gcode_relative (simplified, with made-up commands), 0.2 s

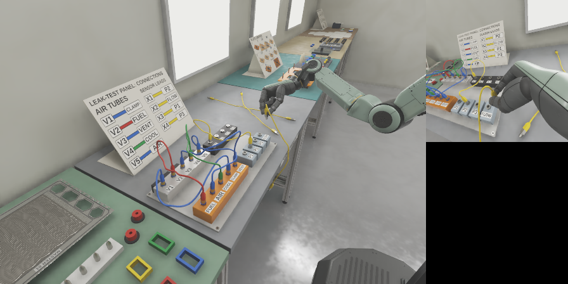R 664 -55 982, -4 77 -64, 100 2 -4, 0, tips 23 42 148, 22 67 150, 9 54 75, -14 52 67. Base. Camera 373 808 1410, 45 -70 -55, -85 -53 -2

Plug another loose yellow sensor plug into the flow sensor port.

G91 G1 X-0.5 Y5.1 Z-1.1 A0.0 B0.9 C0.0 S0.0
